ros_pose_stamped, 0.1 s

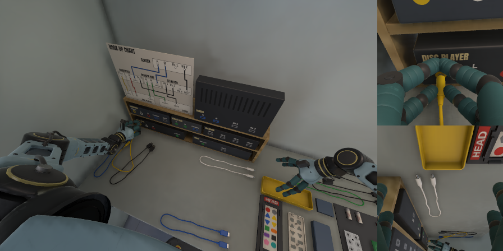R 514 -193 923, -4 50 -87, -100 -8 0, 112, tips 19 -66 131, 19 66 131, -19 66 131, -19 -66 131. L 522 556 856, 94 10 -34, 8 -99 -7, 0, tips 19 4 129, 19 -5 130, -19 -9 131, -19 11 131. Base. Head 26 49. Camera 121 34 1521, 59 29 -75, 43 -90 0
right_pose: {position: {x: 0.5144, y: -0.1927, z: 0.9226}, orientation: {x: -0.710, y: 0.655, z: 0.191, w: 0.174}}
right_gripper: {position: 0.1117}
right_thumb: {thumb_x: 0.0186, thumb_y: -0.0659, thumb_z: 0.1312}
right_index: {index_x: 0.0186, index_y: 0.0657, index_z: 0.1312}
right_middle: {middle_x: -0.0186, middle_y: 0.0657, middle_z: 0.1312}
right_ring: {ring_x: -0.0186, ring_y: -0.0657, ring_z: 0.1312}
left_pose: {position: {x: 0.5220, y: 0.5565, z: 0.8564}, orientation: {x: -0.818, y: -0.014, z: -0.573, w: 0.052}}
left_gripper: {position: 0.0000}
left_thumb: {thumb_x: 0.0187, thumb_y: 0.0039, thumb_z: 0.1289}
left_index: {index_x: 0.0186, index_y: -0.0054, index_z: 0.1299}
left_middle: {middle_x: -0.0186, middle_y: -0.0094, middle_z: 0.1307}
left_ring: {ring_x: -0.0186, ring_y: 0.0111, ring_z: 0.1309}
base: {forward: 0.0000, left: 0.0000, turn_left: 0.000}
head: {pan: 0.449, tilt: 0.850}

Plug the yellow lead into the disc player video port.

right_pose: {position: {x: 0.5152, y: -0.1924, z: 0.9221}, orientation: {x: -0.710, y: 0.655, z: 0.191, w: 0.175}}
left_pose: {position: {x: 0.5287, y: 0.5563, z: 0.8567}, orientation: {x: -0.815, y: -0.015, z: -0.577, w: 0.052}}
left_thumb: {thumb_x: 0.0190, thumb_y: -0.0174, thumb_z: 0.1145}
left_index: {index_x: 0.0186, index_y: 0.0276, index_z: 0.1036}
left_middle: {middle_x: -0.0186, middle_y: 0.0271, middle_z: 0.1040}
left_ring: {ring_x: -0.0186, ring_y: -0.0266, ring_z: 0.1044}
base: {forward: 0.0001, left: 0.0000, turn_left: 0.000}
head: {pan: 0.448, tilt: 0.850}
